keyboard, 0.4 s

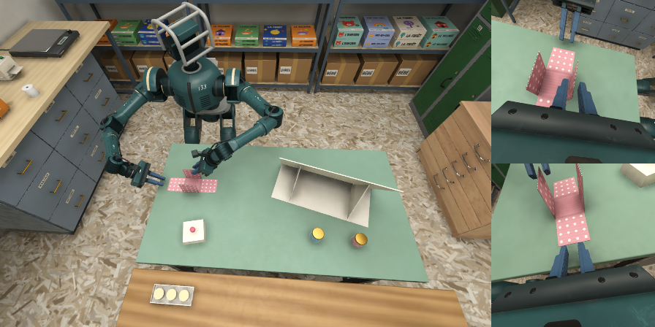R -419 920 500, 77 64 -4, -5 0 -100, 20. L -252 863 527, -70 71 3, 6 1 100, 20. Base. Camera 1805, -2 84 54, 100 3 0

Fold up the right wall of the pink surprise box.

L> a2 f1 x20
